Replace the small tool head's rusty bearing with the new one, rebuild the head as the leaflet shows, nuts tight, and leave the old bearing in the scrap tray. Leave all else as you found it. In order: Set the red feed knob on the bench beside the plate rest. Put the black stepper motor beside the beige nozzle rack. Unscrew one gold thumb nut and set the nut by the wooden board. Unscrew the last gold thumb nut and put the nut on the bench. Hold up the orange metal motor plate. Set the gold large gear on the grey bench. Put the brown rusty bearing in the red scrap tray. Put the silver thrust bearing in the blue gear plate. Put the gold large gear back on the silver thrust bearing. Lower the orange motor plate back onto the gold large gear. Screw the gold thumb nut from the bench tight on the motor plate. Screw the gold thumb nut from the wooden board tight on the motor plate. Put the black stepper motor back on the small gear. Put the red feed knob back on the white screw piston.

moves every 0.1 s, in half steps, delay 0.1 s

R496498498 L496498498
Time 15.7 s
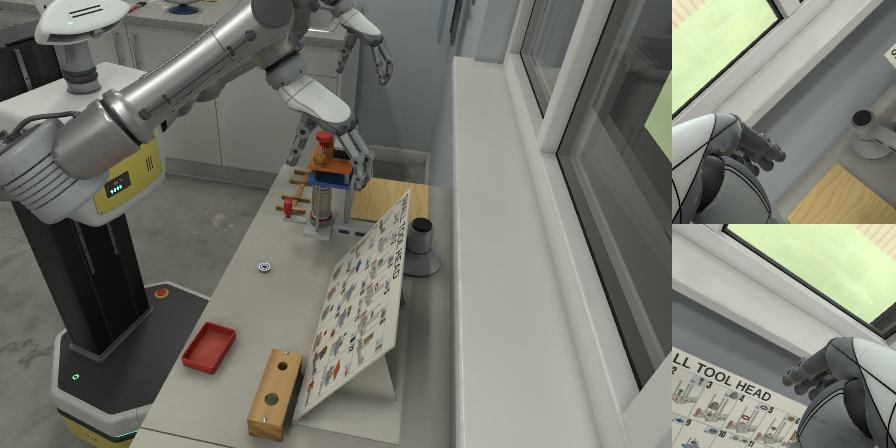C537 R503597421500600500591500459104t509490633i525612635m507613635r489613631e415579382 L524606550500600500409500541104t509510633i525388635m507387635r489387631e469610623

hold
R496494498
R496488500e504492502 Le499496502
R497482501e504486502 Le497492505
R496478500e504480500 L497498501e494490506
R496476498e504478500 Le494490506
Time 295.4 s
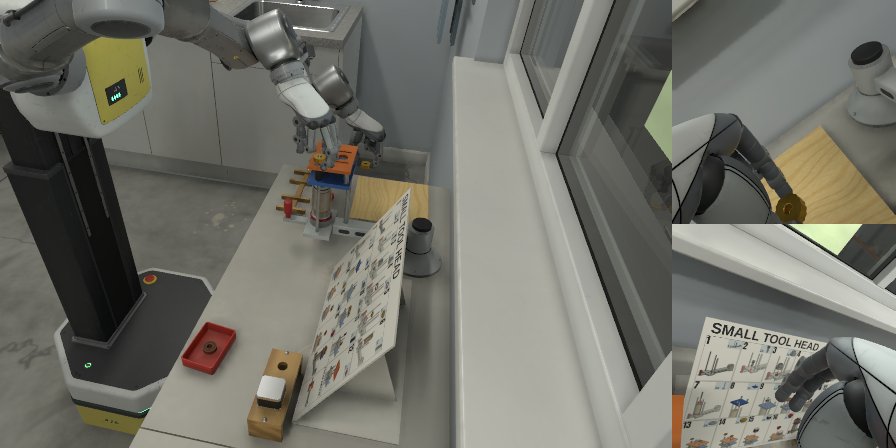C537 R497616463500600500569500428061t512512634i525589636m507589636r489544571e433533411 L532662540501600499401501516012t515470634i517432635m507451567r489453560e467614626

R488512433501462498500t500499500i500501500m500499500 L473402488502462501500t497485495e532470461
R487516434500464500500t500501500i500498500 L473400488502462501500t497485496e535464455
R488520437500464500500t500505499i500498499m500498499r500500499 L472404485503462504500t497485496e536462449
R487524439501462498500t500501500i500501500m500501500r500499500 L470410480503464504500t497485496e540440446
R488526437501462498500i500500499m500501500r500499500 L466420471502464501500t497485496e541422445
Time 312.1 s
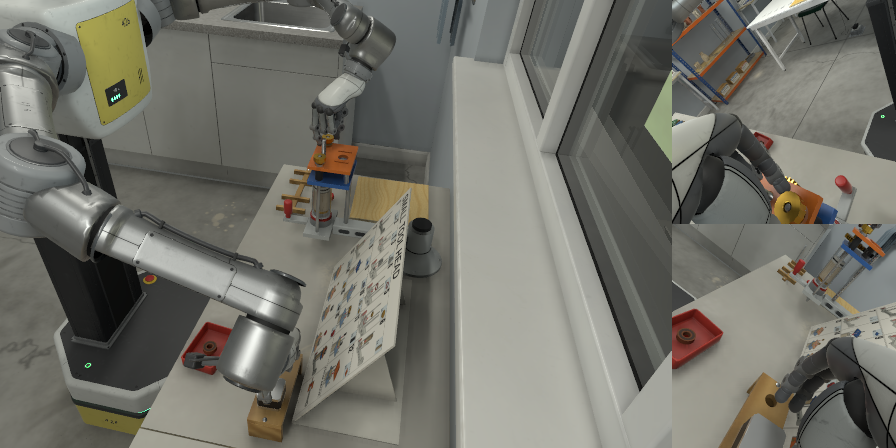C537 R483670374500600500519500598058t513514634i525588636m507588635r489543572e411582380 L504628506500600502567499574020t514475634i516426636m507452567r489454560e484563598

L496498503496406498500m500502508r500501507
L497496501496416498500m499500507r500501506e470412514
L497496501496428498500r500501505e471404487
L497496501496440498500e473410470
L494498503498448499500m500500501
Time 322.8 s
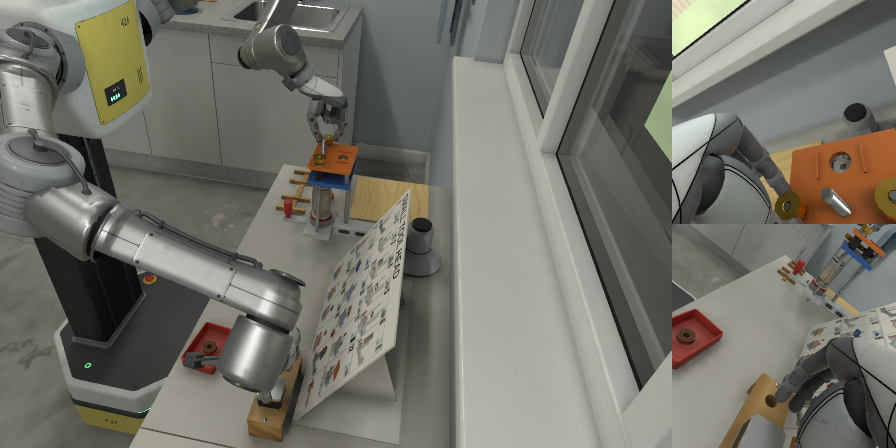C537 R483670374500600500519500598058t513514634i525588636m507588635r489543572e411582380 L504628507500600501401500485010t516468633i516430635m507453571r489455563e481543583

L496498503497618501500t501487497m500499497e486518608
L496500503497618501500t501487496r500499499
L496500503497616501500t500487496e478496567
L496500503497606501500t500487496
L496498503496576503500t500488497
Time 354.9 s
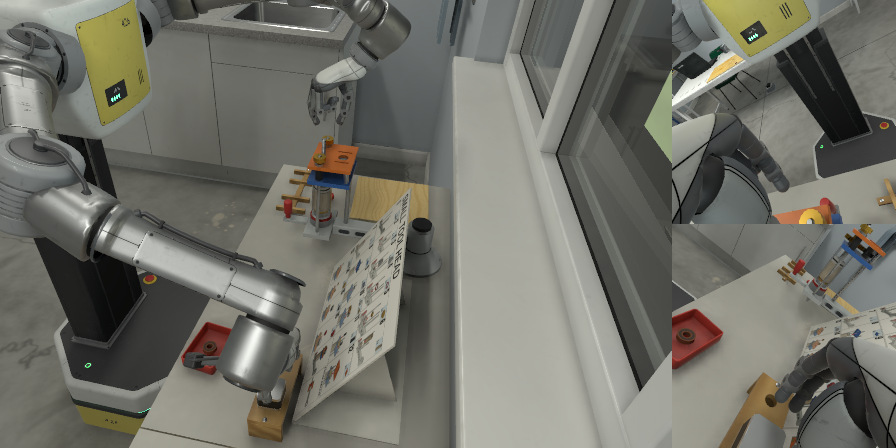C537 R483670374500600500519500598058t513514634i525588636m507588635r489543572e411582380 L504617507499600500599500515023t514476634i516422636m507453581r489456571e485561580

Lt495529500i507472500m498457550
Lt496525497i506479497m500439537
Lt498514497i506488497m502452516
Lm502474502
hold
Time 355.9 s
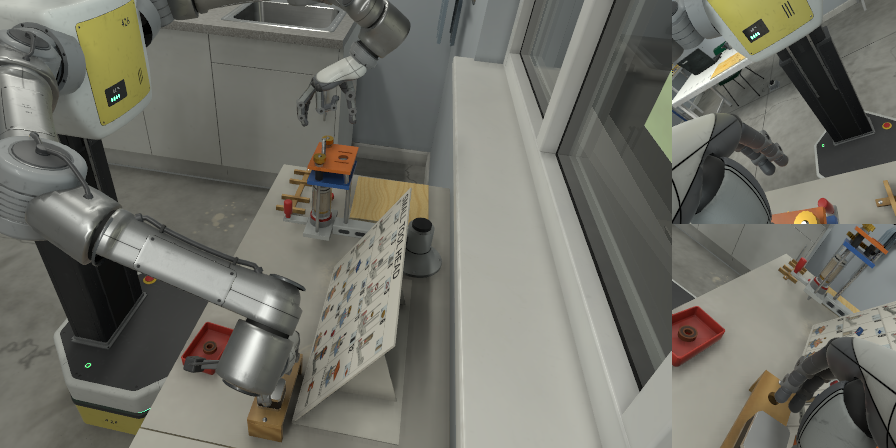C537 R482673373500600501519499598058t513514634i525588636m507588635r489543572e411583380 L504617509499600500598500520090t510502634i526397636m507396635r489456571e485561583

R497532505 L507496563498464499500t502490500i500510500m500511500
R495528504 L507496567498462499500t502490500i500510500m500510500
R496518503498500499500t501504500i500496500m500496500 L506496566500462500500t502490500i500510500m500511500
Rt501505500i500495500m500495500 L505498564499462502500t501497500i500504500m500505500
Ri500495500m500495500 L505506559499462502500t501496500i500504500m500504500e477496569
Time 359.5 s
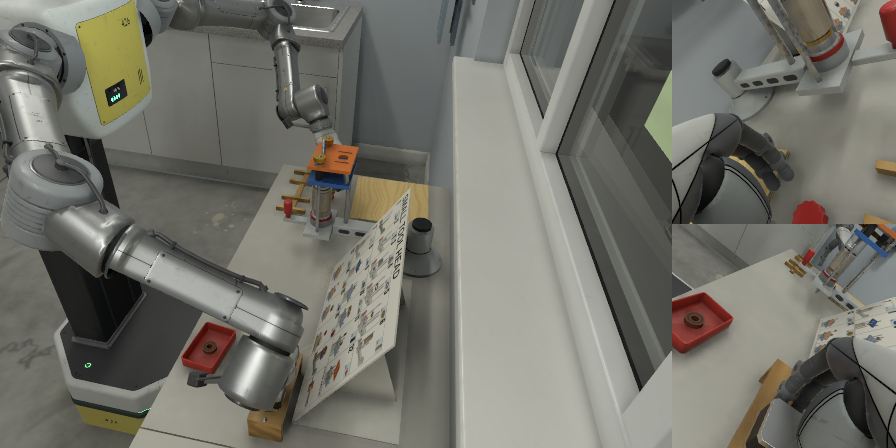C537 R482680374500600500518500598036t514524634i526576635m506576635r488547560e414589382 L507684545500600500438500579051t513483634i526415635m507415635r489456572e461600641

R499468502t501529491 L497518501
R499444502t501529491m500486495 L499530502
R496422503t501529491 L499536502500500500500
R500408513t501529492 L497534501
R504402527t501529492e487444491 L497528501t500499500
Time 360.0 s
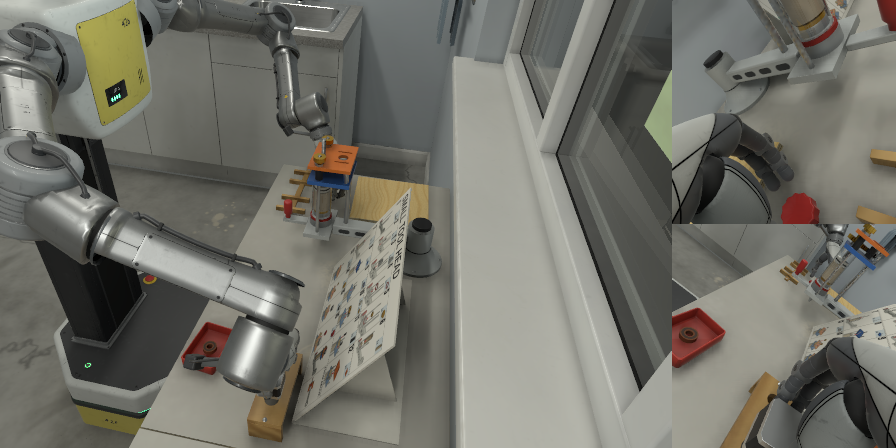C537 R482669374500600500518500598036t514524634i526576635m507576635r488547560e410583379 L507691545500600500438500579051t513483634i526415635m507415635r489456572e461604640

R511412551t501529491e488444498 L498518504t501496500i500504500m500504500
R517426575t501529491e496454500 Lt501495500i500505500m500505500
R520438590t501529491e503464504 Lt501495500i500505500m500505500
R520442594t501529491e508466506 Lt501496500i500505500m500505500
R520442594500502500500t501529491e510468507 Lt501496500i500505500m500505500
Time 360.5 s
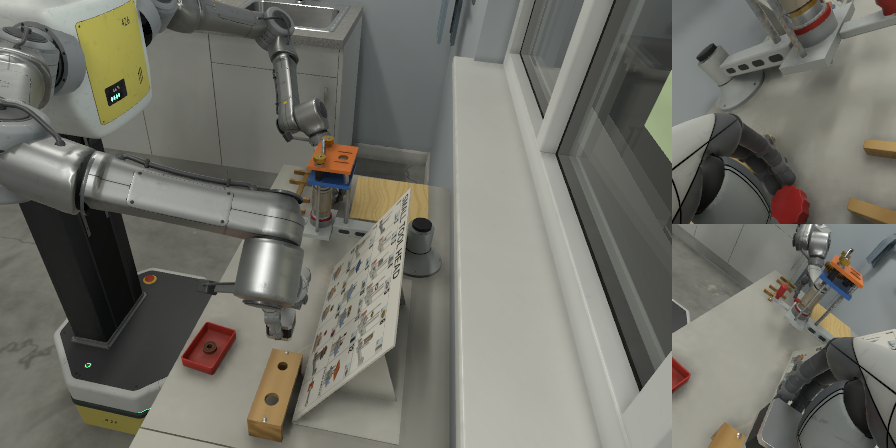C537 R487649390500600500518500598036t514524634i526576635m507576635r488547560e406569378 L507695545500600500438500579041t514478634i526421635m507421635r489456572e460608639

R520442594t501529492e515470510 Li500505500m500505500
R520444594t501529492e520474513 Lt501496500i500505500m500505500
R523442594t501529491e523474517 Li500505500m500505500
R521444593t501529491e526476519 Lt500501500i500502500m499500500
R521442593t501529491e530476520 Lt501489498i499505499m500504498r500500498
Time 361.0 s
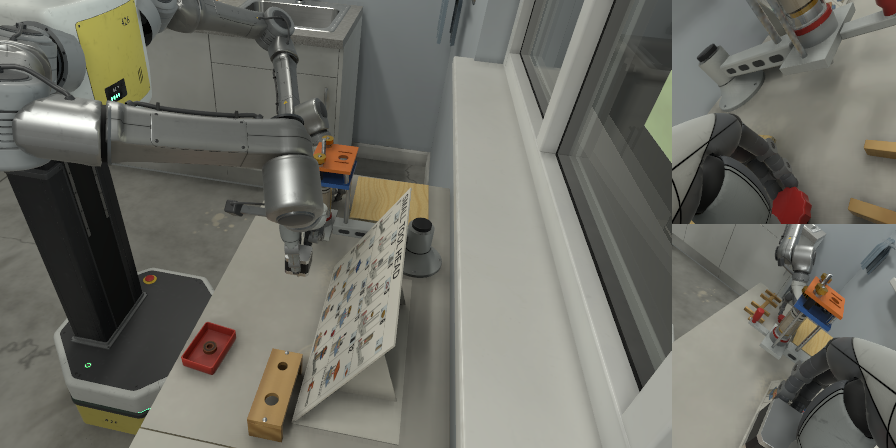C537 R493635414500600499519501598036t514524634i526576635m507576635r488547560e408560380 L507695545500600500438500579032t514475634i526427636m507427636r489456572e460608639

R521442593t501529491e533474524 Lt502478494i498509497m500509496r500500497
R520442594t501529491e536476526 Lt503471491i498513496m500513495r500500497
R520446594t501529492e539476530 Lt502473492r500500497
R522448595503502499500t501529492e541474533 Lt502473492i498515496m499514496r500500497
R524452596t501529492 Lt502473492r500500497
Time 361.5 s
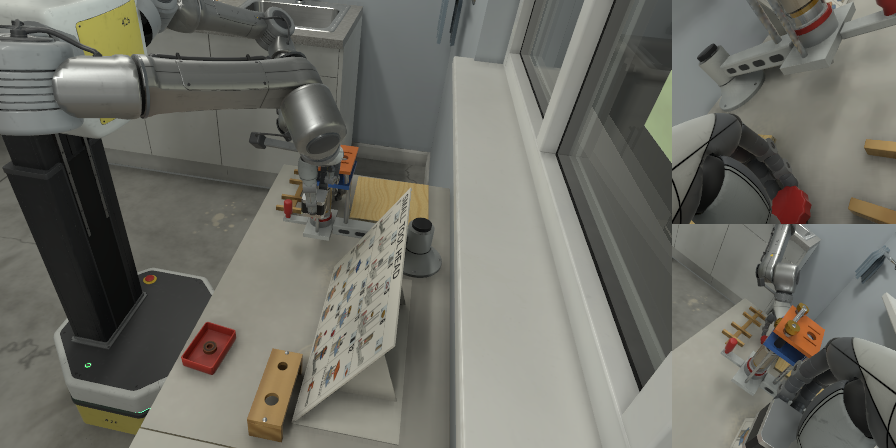C537 R499622438500600499519501598036t514524634i526576635m507576635r488547560e415553386 L507695545500600500438500579029t515473634i526427635m507428635r489456568e460607639

R523458598t502529491 Lt502473491r500500497
R523468603t502529491e553482546 Lt502472491r500499497
R524476603t502529491e556482552 Lt502472491m500512495r500499497
R526482604t502529491e556486557 Lt502472491r500499497
R526488604t502529492 Lt502472491
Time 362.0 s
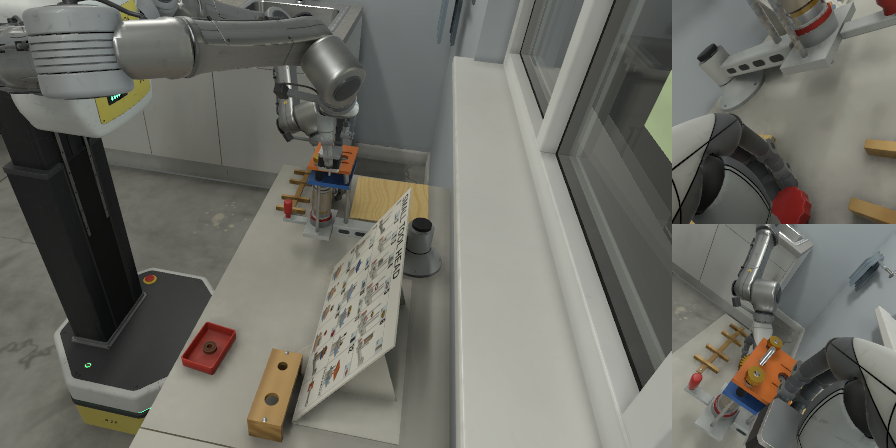C537 R506614464499600500519500598036t514524634i526576635m507576635r488547560e427547397 L507695545500600500438500579028t515473634i526428635m506428635r489455563e460607639

R524494603500502500500t502529492 Lt502472491r500499498
R524496603t502529492e556496568 Lt502472491
R522510591t502529491e550504563 L498498499t502472491r500499499
R516528572t502529491e541514551 Lt502472491
R510540541t502529491 Lt502472491
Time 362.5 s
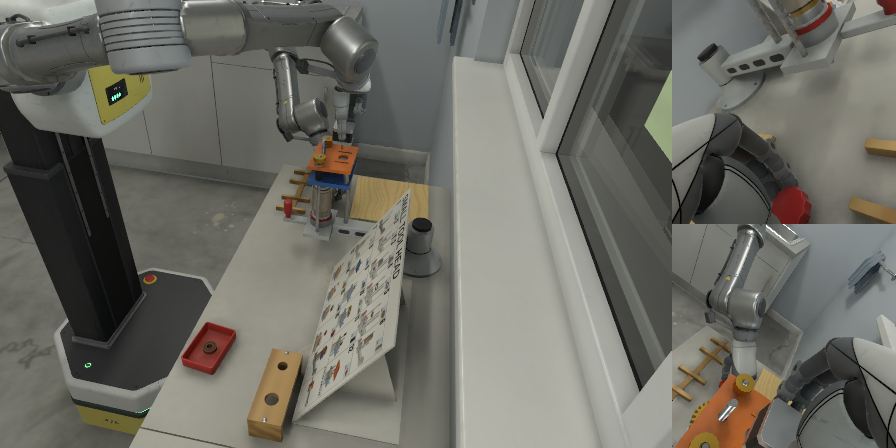C537 R513614490499600500520501598036t514524634i526576635m507576635r488547560e441545413 L507695545500600500438500579028t515473634i526428635m506428635r489454560e460607639

R501540514t502529491 Lt502472491
R498528499t502529492 Lt502472491
Rt502529492 Lt502472491
Rt502529492 Lt502472491
Rt502529491 Lt502472491
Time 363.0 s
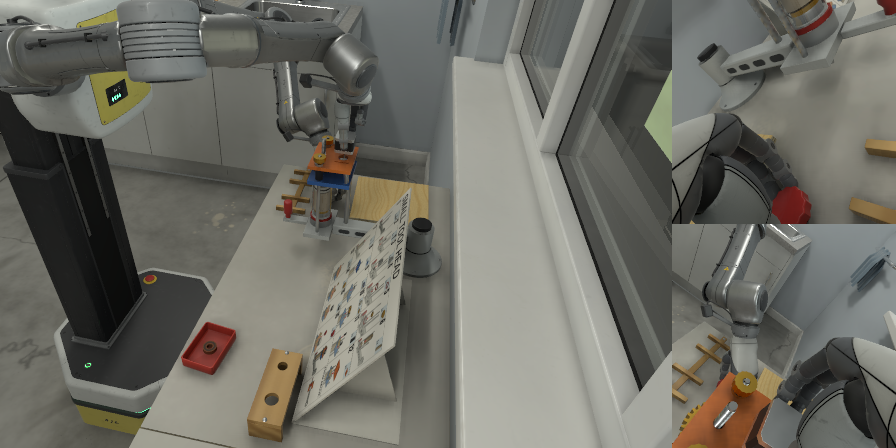C537 R514622494499600500520500598036t514524634i526576635m507576635r488547560e445549417 L507695545500600500438500579028t515473634i526428635m506428635r489454560e460608640

Rt502529491 Lt502473491
Rt502529491 Lt502473491
Rt502529492 Lt501473491
R496498495t502529492 L497498496t501473492
R494498494t502529492 Lt501473492
R496498495t502529492 L497496496t501473491
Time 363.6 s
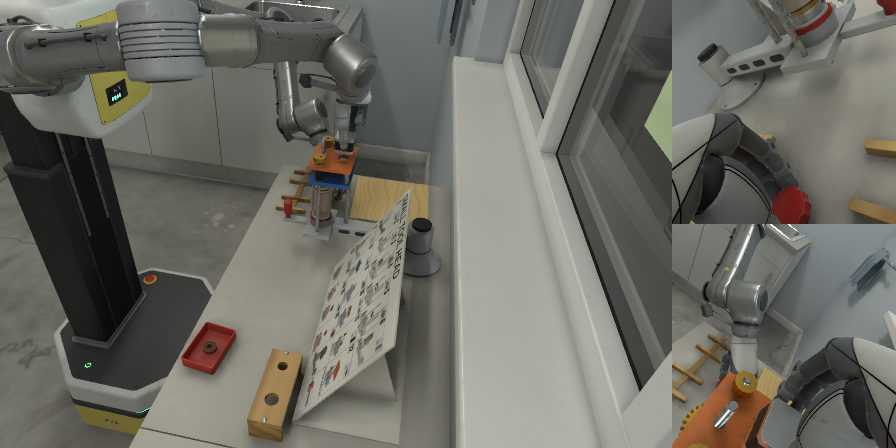C537 R514622494499600500520500598036t514524634i526576635m507576635r488547560e445549416 L507695545500600500438500579029t515473634i526428635m506428635r489454560e460608639

Rt502529491 Lt501472491
Rt502529491 Lt501472491
Rt502529491 Lt501473491
R496500500t502529492 Lt501473491
R495504502499500497500t502529492 Lt501473491
R496508500t502529492 Lt501473491
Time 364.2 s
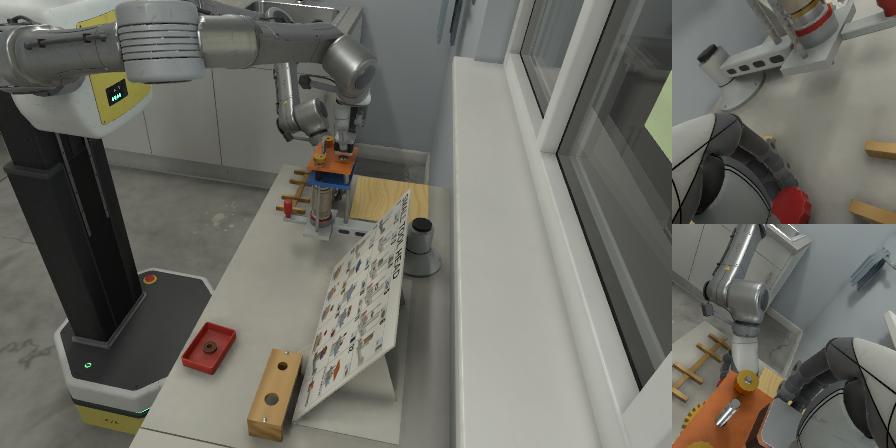C537 R513623494499600500520500598036t514524634i526576635m507576635r488547560e445549416 L507694545500600500438500579028t515473634i526428635m506428635r489454560e461608639

R496508498t502529492 Lt501473492
R496510498500502500500t502529492 Lt501473492
R498510499t502529491 Lt501473492
R497508501t502529491 Lt501473491
R496506500499500497500t502529491 Lt501472491
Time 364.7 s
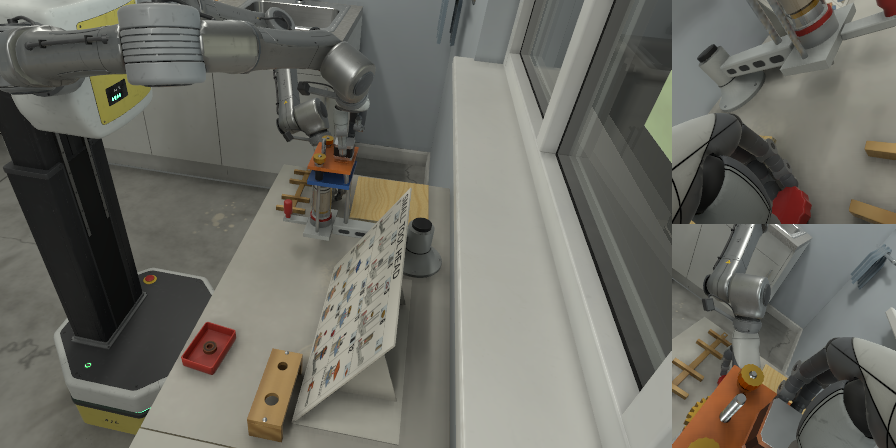C537 R513626494500600500521500598036t514524634i526576635m507576635r488547560e445550416 L507694545500600500438500579029t515473634i525428635m506428635r489454560e461608639

R496504498t502529492 Lt501472491
Rt502529492 Lt501473491
Rt502529492 Lt501473491
Rt502529491 Lt501473491
Rt502529491 Lt501473492
Rt502529492 Lt500473492
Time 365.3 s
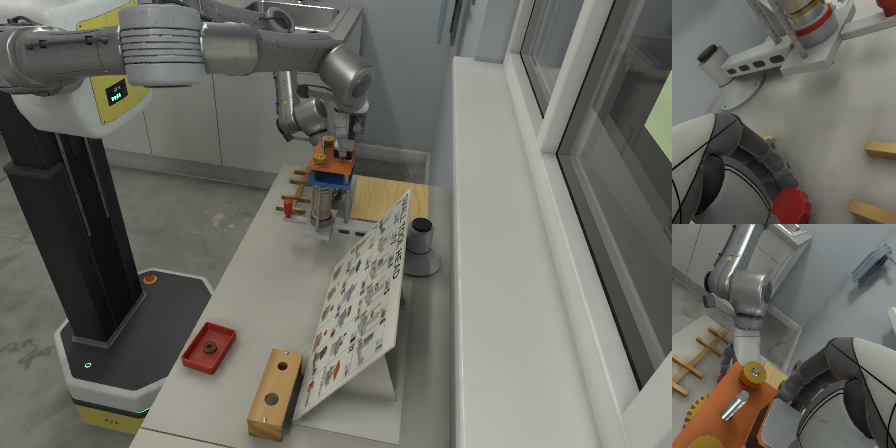C537 R513627494501600499521500598036t514524634i526576635m507576635r488547560e445551416 L507694545500600500438500579029t515473634i526428635m506428635r489454560e461608639

Rt501523494i498488497m499489496 Lt500473491
Rt500509498i499496499m500496498 Lt500473491
Rt500499500i500501500m500501500 Lt500473491
Lt500473491
Ri500501500 Lt500473491
Rt500500499m500501500 Lt500473491
Rt500498500i500502500m500503500 Lt500473492
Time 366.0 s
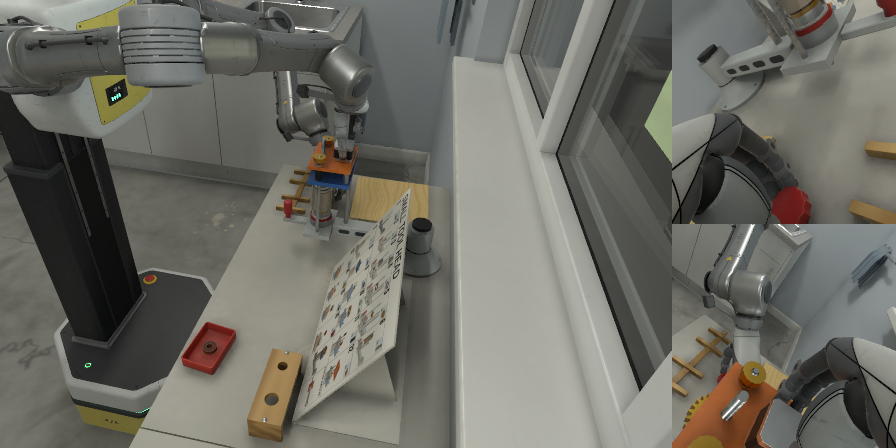C537 R513627494501600499521500598040t514521634i526578636m507578635r488547560e445551416 L507694545500600500438500579028t515473634i526428635m506428635r489454560e461608639

Rt499495500i500506500m500506500r500499503 Lt500473492
Rt499492500i500509500m500508500r501497506 Lt500473491
Rt499494500m500507500r501497507 Lt500473491
Rr500498507 Lt500473491
Rr500499505 Lt500473491
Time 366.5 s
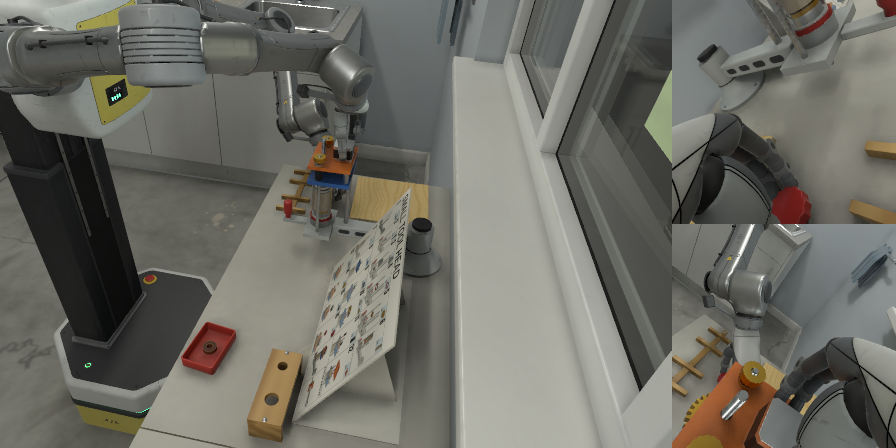C537 R513627494501600499521500598056t513514634i526586636m507586636r489544566e445551416 L507694545500600500438500579029t515473634i526428635m506428635r489454560e461608639

R496496500 Lt500473491
R496488500t500501500 Lt500473491
R496476498r500500501e500490504 Lt500473492
R498462499e499484506 Lt500473492
R498456499e497482505 Lt500473491
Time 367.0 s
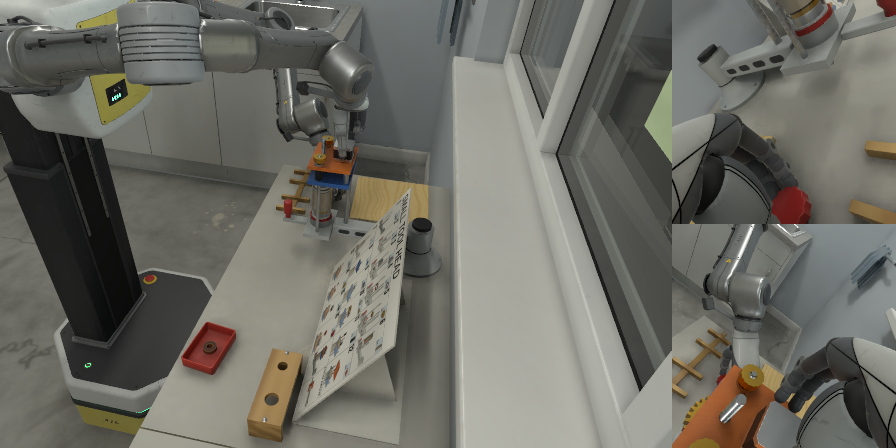C537 R513625494501600499521500598058t513514634i526587636m507588636r489543571e445549416 L507694545500600500438500579028t515473634i526428635m506428635r489454560e461608639

R496462498e498488504 Lt500473491
R496470498e499494502 Lt500473491
R496484498 Lt499473491
Lt499473491
Lt499473491
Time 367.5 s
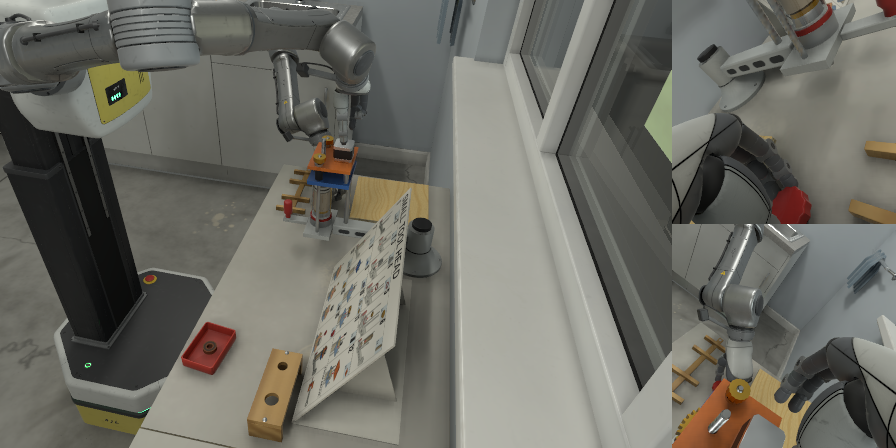C537 R513617494501600499521500598057t513514634i526587636m507588636r489543571e443545416 L507694545500600500438500579028t515473634i526428635m506428635r489454560e461608639

Lt499473491
R496498498t500499500i500501500m500501500 L498496499t499473491
R489496483t499495500i500505500m500504500 L498482499t499473491
R479492464t499492500i500508500m500508500 L498462499t499473491
R464488436t498490500i500510500m499510500 L496434498t499473491
R455484415t498489500i500511500m499511500e450496440 L497412496t499473491
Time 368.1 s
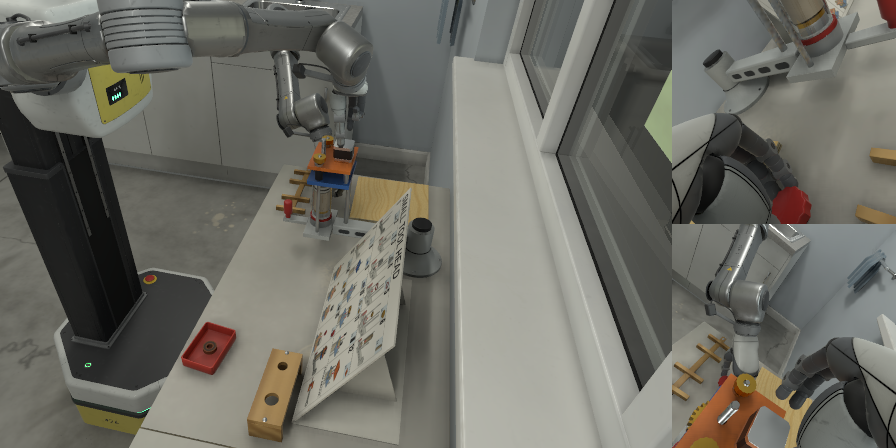C537 R511616489501600499521500598069t512508634i526594636m507594636r489543571e441545413 L507690545500600500438500579028t515473634i526428635m506428635r489454560e461605640

R448482402t498489500i500511500m500511500e440494434 L498396495t499473491e516420504
R447482399t498489500i500511500m500511500e434496436 L498392492t499473491
R445484398t499491499i500508500m500510500e432504437 L498392490t499473491
R445484398i500505499e431504443 L499394488t499473491
R447482399e431506447 L500392487t499473492i499514496
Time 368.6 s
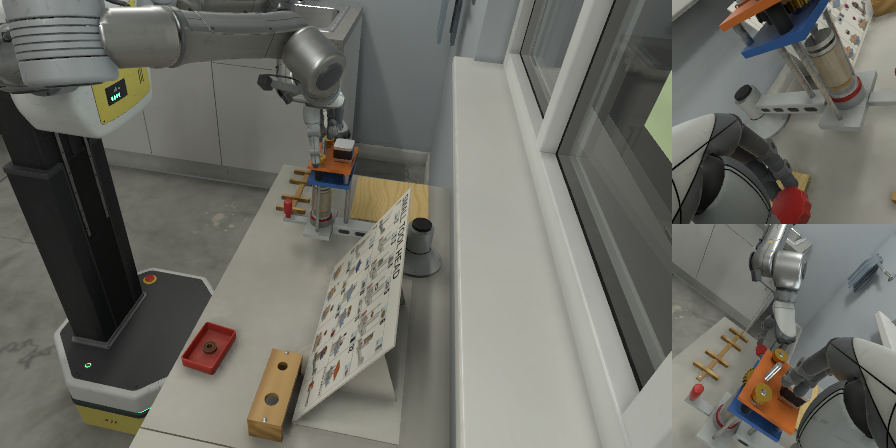C537 R498612464502600500521500598104t509491633i526611635m507611636r489543571e424543395 L507663543501600500438501579028t515473634i526428635m506428635r489454560e463587643

R447484399e430504454 L500392487t499473492
R449484400e433504460 L499392488t499473492
R451484408e436504466 L499392488t499473491
R461486429 L500394482t499473491
R472492451 L499398472t499473491
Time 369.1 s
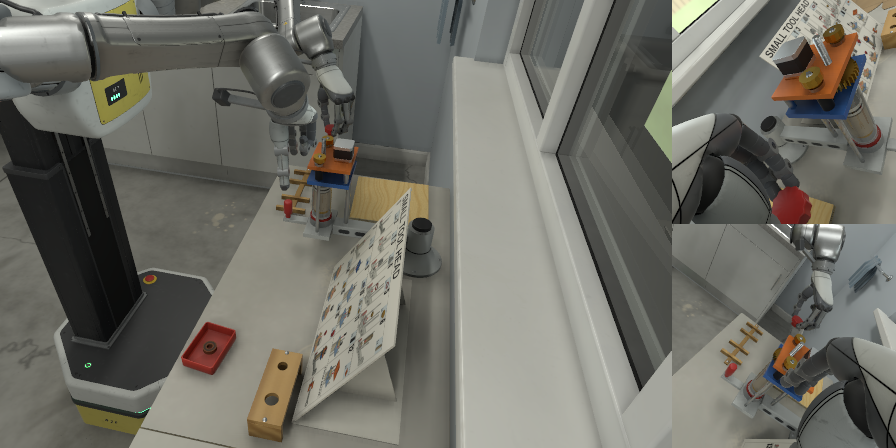C537 R485608439502600500521500598104t509490633i526610636m507613636r489543571e404544383 L508635540500600500438501579028t515473634i527428635m507428635r489454560e463567642

R486496475 L495408454t499473491
L493420437502498501500t499473492
L489440419t499473492
L484462406t499473491e548482422
L482480398t499473491e551490409
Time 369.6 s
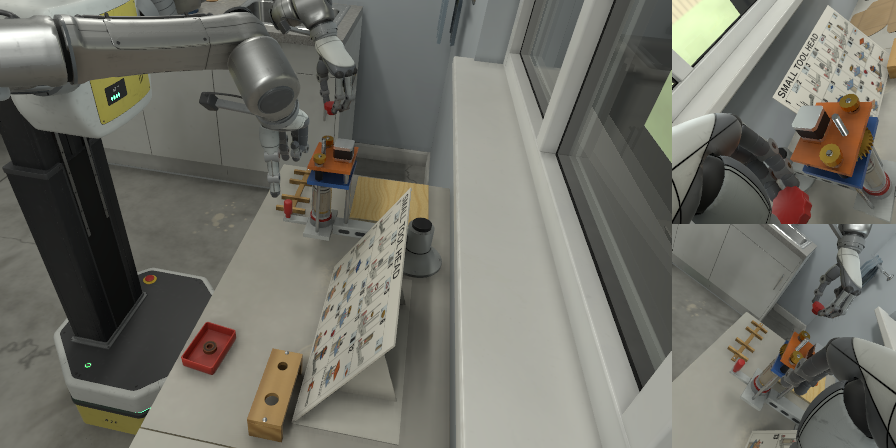C537 R483608434501600499521500598104t509490633i526610636m507613636r489543571e399544381 L506616524500600500438499578028t515473634i527428635m507428635r489454560e468556632

L482488398t499473491
L482494402t499473491
L483496409t499473491
L487504434t499473491
L492514464t499473491
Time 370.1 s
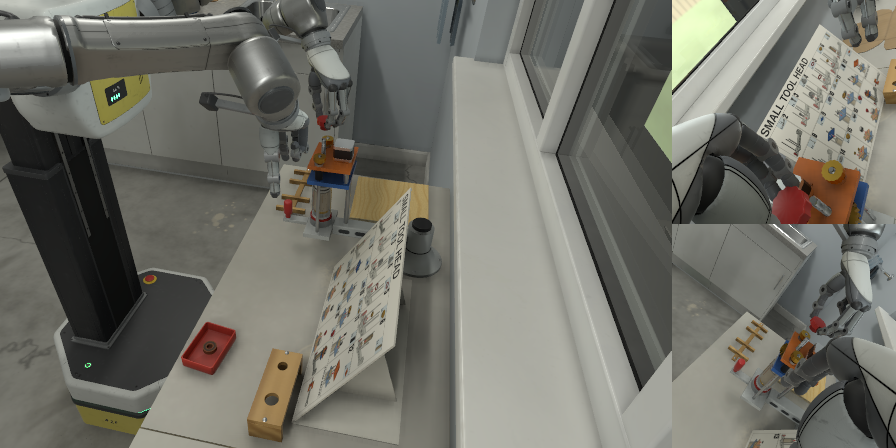C537 R483608434501600499521500598104t509490633i526610636m507613636r489543571e399544381 L502614498499600501438499578028t515473634i527428635m507428635r489454560e479555610

L497514489t499473491
Lt499473491
L498498504t499473491
Lt499473491
Lt499473491
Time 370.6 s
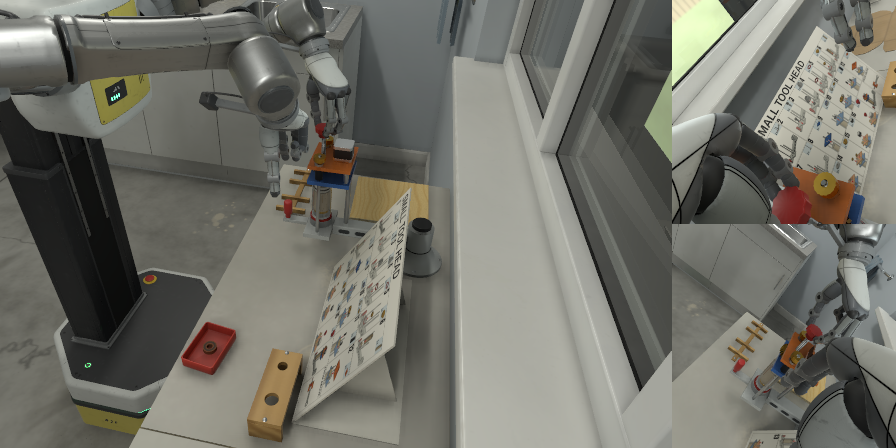C537 R483608435501600499521500598104t509490633i526610636m507613636r489543571e399544381 L502616495500600500438499578028t515473634i527428635m507428635r489454560e481557605

Lt499473491
R498498504 L498498504t499473491
R499498506 L499498506t499473491
Lt499473491
Lt499473491i497514495
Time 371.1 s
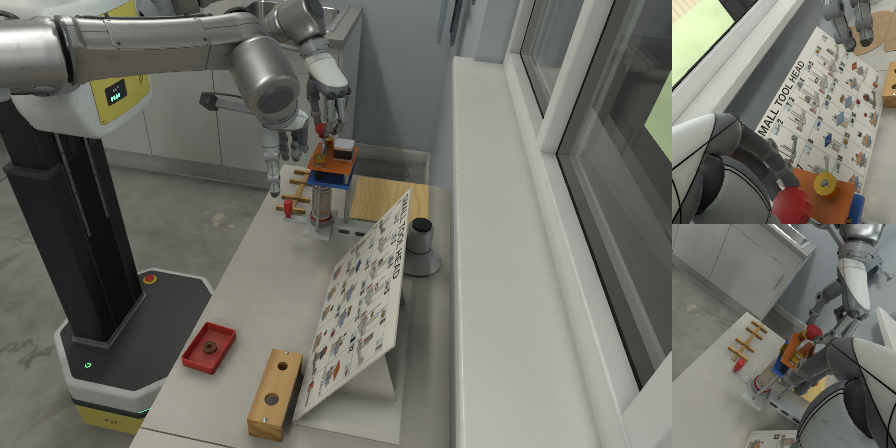C537 R483608435501600499521500598104t509490633i526610636m507613636r489543571e399544381 L502616496500600500438500578028t515473634i527428635m507428635r489454560e481557605

Lt499473491
Lt499473491
L498500504t499473492
L498504504t499473491
L498508504t499473491i498514496
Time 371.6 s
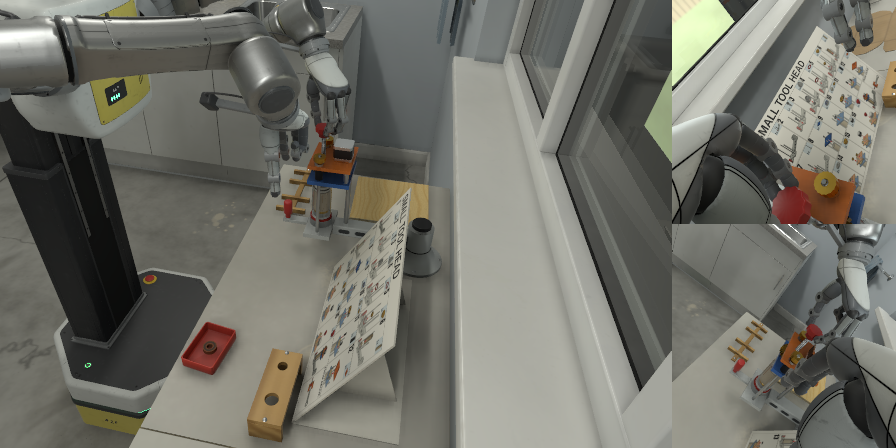C537 R483608435501600499521500598104t509490633i526610636m507613636r489543571e399544381 L502616496500600500438500578028t515473634i526428635m507428635r489454560e481557605

L498510504t499473491
L498512504t499473491
L498512504t499473491
L498510504t499473492
L498508504t499473492
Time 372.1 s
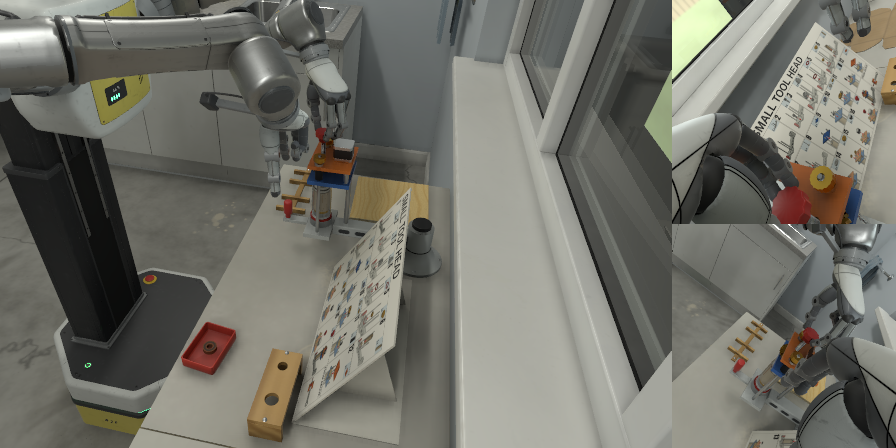C537 R483608435501600499521500598104t509490633i526610636m507613636r489543571e399544381 L502619496500600500438499578028t515473634i526428635m507428635r489454560e482559605

L497506501t499473492
L497504501t499473491
Lt499473491
Lt499473491
Lt499473491
L498502504t499473492
L498508504t499473492
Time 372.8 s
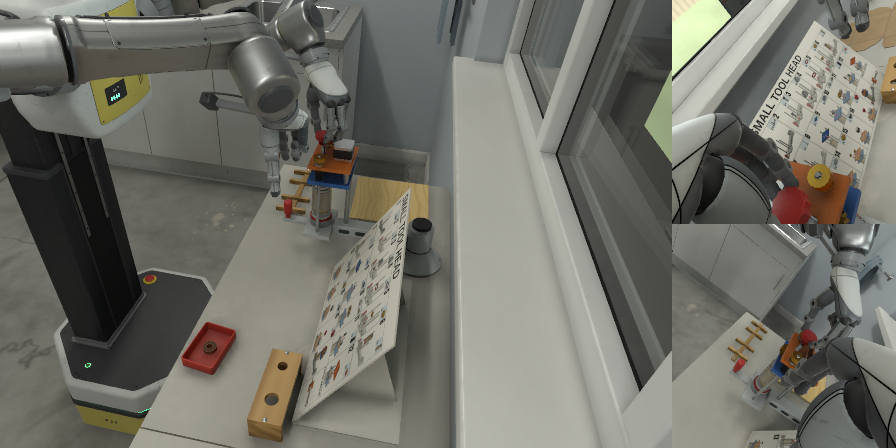C537 R483608435501600499521500598104t509490633i526610636m507613636r489543571e399544381 L502621496500600500438500578028t515473634i526428635m507428635r489454560e482561605

L498512504t499473492e502506496
L498518504t499473492e502506496
L498520504500500500500t499473491
Lt499473491
Lt503472491
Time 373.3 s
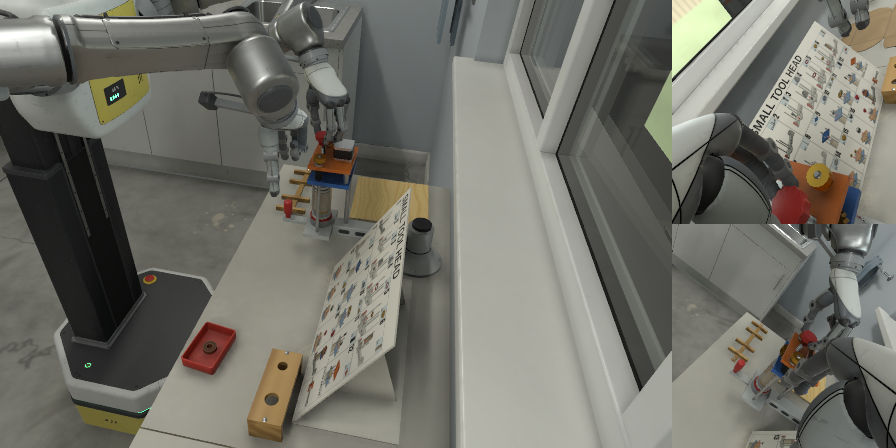C537 R483608435501600499521500598104t509490633i526610636m507613636r489543571e399544381 L502621496501600500438501578028t515473634i526428635m507429634r489454560e482561605

Lt503472491
Lt503472491
L498514504t503472491
L498508504t503472491
L498504504t503472491
L498500504t503472491
L496498503t501484496i499507498m500507498
L496498503t500498500i500501500m500501500
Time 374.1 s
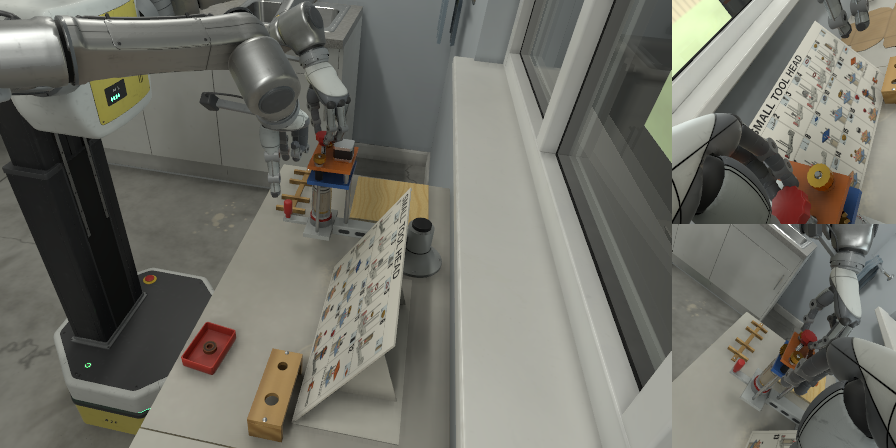C537 R483608435501600499521500598104t509490633i526610636m507613636r489543571e399544381 L502621496500600500438500578028t515473634i526428635m507428635r489454560e482560605

Lt500501500i500499500m500499500
hold
Li500499500m500499500
Lt500500499i500499500
L498498504t499504500i500496500m500496500
Lt499508500i499490500m500490500r500502505
Lt499508500m500489500r500503507
Lt499504500m500494500r500502508
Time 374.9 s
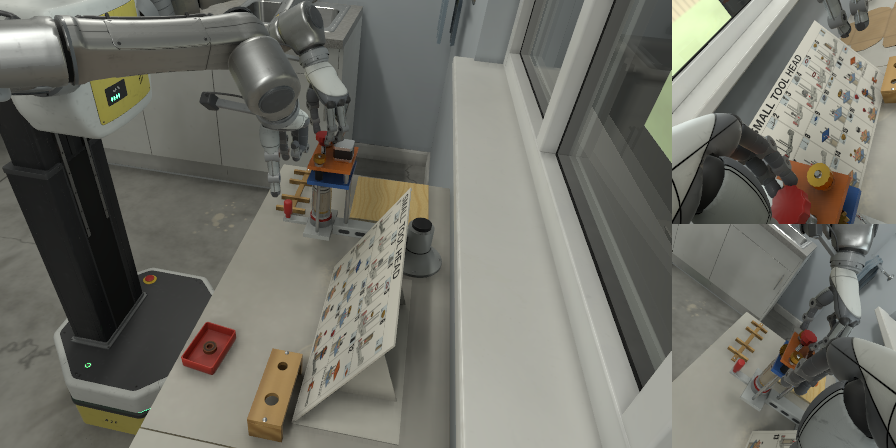C537 R483608435501600499521500598104t509490633i526610636m507613636r489543571e399544381 L502621496500600500438500578041t514479634i526422635m507422635r489454561e482560605

Lr500501506
Lr500500504
L499490502
L497470501
L496456503
